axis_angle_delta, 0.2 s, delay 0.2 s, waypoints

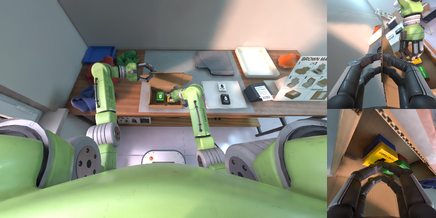R 521 -45 68, 46 41 -78, -67 75 0, 0, tips 19 -3 146, 18 6 146, -18 3 146, -18 -6 146. L 557 60 241, 28 -91 -31, -74 0 -68, 0, tips 18 6 143, 18 -6 143, -18 -5 143, -18 7 144. Base. Head 0 64. Camera 92 0 723, 44 0 -90, 0 -100 0

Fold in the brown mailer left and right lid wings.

right position: -0.1 0.0 -0.8; rotation: -0.53 0.84 -0.07 0.5; gripper: 0.0; thumb: 0.0 2.9 -2.1; index: 0.0 -4.2 -3.4; middle: 0.0 -4.2 -3.5; ring: 0.0 4.1 -3.3
left position: -0.4 0.0 -0.7; rotation: 0.00 -1.00 0.01 14.1; thumb: 0.0 -2.3 -1.5; index: 0.0 3.4 -2.5; middle: 0.0 3.4 -2.6; ring: 0.0 -3.8 -2.8
base: 0.0 0.0 0.0
head: -0.5 0.0
